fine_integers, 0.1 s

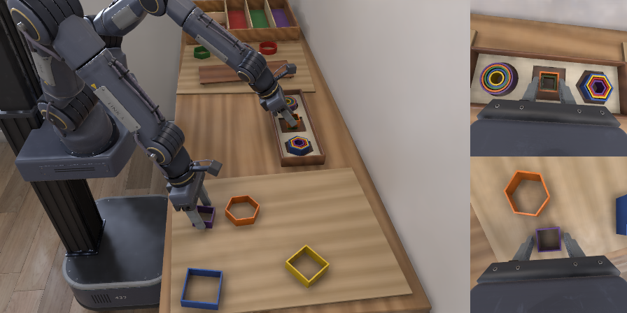R 384 -428 35, 29 -6 -95, -21 -98 0, 62. L 658 -74 43, 57 1 -82, 2 -100 0, 38. Base. Camera 435 -1019 750, 4 74 -67, 100 -6 -1
38437,-42777,3474,30592,-3229,4673,6171,65804,-7402,4312,-29913,-251,-9436,3828,0,0,0

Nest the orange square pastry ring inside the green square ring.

38434,-42762,3270,30590,-3229,4682,6171,65808,-7388,3717,-29911,-245,-9441,3327,3,4,1
